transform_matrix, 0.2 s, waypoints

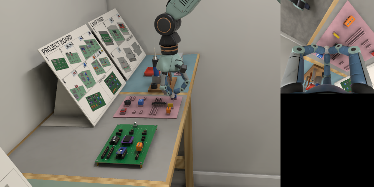R 428 -136 894, 0 0 -100, 100 0 0, 11, tips 0 -15 132, 11 6 133, -12 7 133. Camera 397 1049 1354, 11 -93 -36, -99 -9 -8
matrix: 0.004 1.000 -0.001 0.428 1.000 -0.004 0.000 -0.136 0.000 -0.001 -1.000 0.894; gripper: 0.011; thumb: 0.000 -0.015 0.132; index: 0.011 0.006 0.133; middle: -0.012 0.007 0.133

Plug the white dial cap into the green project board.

matrix: 0.004 1.000 -0.001 0.430 1.000 -0.004 0.001 -0.132 0.001 -0.001 -1.000 0.897; gripper: 0.000; thumb: 0.000 -0.013 0.131; index: 0.006 0.003 0.129; middle: -0.007 0.004 0.130
